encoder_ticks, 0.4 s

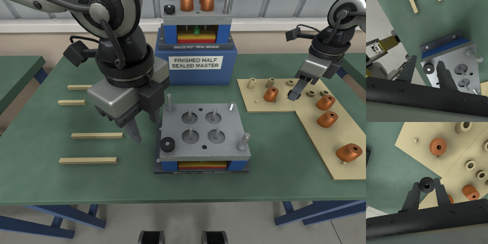R joints 100 57 -105 90 -85 83 -16, 481 -323 91, 0 0 -100, 75 -66 0, 30. L joints 131 25 -118 125 -62 65 140, 308 73 159, 0 1 -100, 82 -57 -1, 43. Torso joints 382. Base. Head 0 52. Camera 115 0 420, 62 0 -79, 0 -100 0
3183,2693,851,3074,1085,2990,1861,30,3538,2334,709,3472,1343,2790,3640,43,382,0,0,2048,2049,2639

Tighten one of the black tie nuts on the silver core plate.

3212,2659,859,3148,1102,3013,1454,20,3516,2239,728,3445,1340,2748,3725,43,381,0,0,2048,2048,2639
